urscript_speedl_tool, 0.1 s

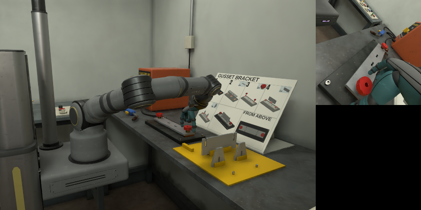R 130 288 917, -1 100 -1, -49 0 87, 48, tips 13 -2 104, 13 80 105, 6 36 62. Base. Camera 336, 0 21 98, 100 -1 0

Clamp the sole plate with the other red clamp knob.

speedl(in_tool([0.000, 0.000, 0.000, 0.00, 0.00, 0.00]), a=5)
rq_move(131)
set_thumb([0.004, 0.014, 0.000])
set_index([0.000, -0.014, 0.000])
set_middle([0.000, 0.000, 0.000])
set_base([0.000, 0.000, 0.00])
